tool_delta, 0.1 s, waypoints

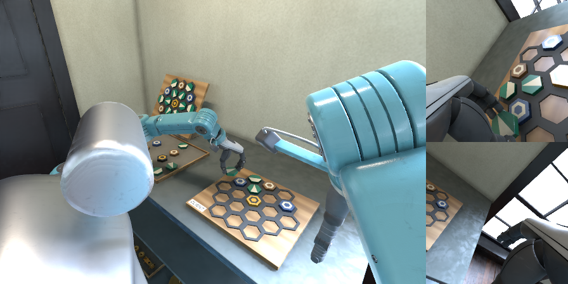R 190 254 222, 0 100 0, 83 0 56, 96, tips 15 -12 123, 21 106 124, 4 106 125. L 83 472 696, 0 100 0, -92 0 -39, 39, tips 15 -19 124, 21 -72 125, 4 -73 125. Base. Camera 550, 1 46 89, 100 -3 0

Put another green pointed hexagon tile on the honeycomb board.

R500500500500500500500 L586448503501500501485t500486498i499509499m500505499 B500500500
